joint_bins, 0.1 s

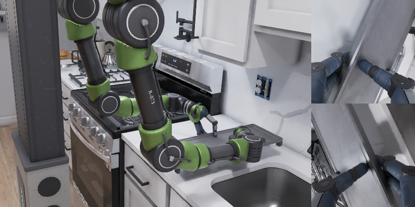R joints 2 9 77 88 -62 86, 625 -55 102, 36 63 -69, -33 -60 -72, 5, tips 0 -1 142, 12 20 147, -12 23 146. L joints 6 9 77 88 -65 86, 625 81 102, 37 -62 -69, 34 -60 73, 6, tips 0 1 142, 12 -20 147, -12 -23 145. Torso joints 807. Base. Camera -275 -990 725, 46 82 -34, 88 -48 3

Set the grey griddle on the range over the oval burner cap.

128 128 127 128 128 128 0 128 128 128 128 128 128 128 128 128 128 128 127 128 128 128 0 128 128 128 128 128 128 128 128 128 128 128 146 128
